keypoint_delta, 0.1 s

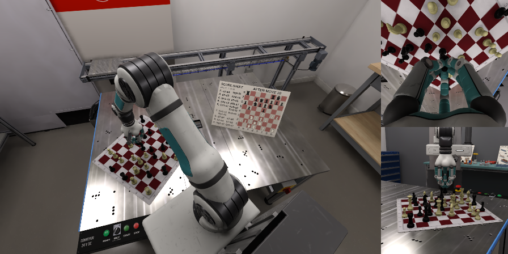R -299 770 518, 0 100 0, -69 0 72, 8, tips 0 -11 146, 11 -3 147, 7 10 146, -7 10 146, -11 -3 147. Base. Camera 902, 0 78 62, 100 0 0

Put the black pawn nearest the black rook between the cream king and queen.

R526509543495500507504500494t500510494i484506490m491488491r509488491l516505490 B500500500
